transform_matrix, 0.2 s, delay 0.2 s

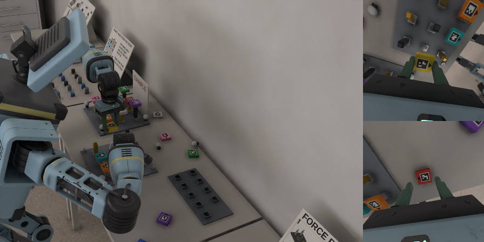R 359 -251 59, 0 0 -100, -14 -99 0, 57. L 420 54 134, 0 0 -100, -99 -14 0, 44. Base. Camera -59 -1319 1114, 43 72 -55, 88 -48 6
right matrix: 0.989 -0.145 0.000 0.359 -0.145 -0.989 -0.004 -0.251 0.000 0.004 -1.000 0.059; gripper: 0.057
left matrix: 0.142 -0.990 -0.004 0.420 -0.990 -0.142 -0.003 0.054 0.002 0.004 -1.000 0.134; gripper: 0.044
base: 0.000 0.000 0.000

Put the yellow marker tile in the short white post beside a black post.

right matrix: 0.989 -0.145 0.000 0.359 -0.145 -0.989 -0.003 -0.251 0.000 0.003 -1.000 0.059
left matrix: 0.000 -1.000 -0.004 0.421 -1.000 0.000 -0.002 0.048 0.002 0.004 -1.000 0.135; gripper: 0.038
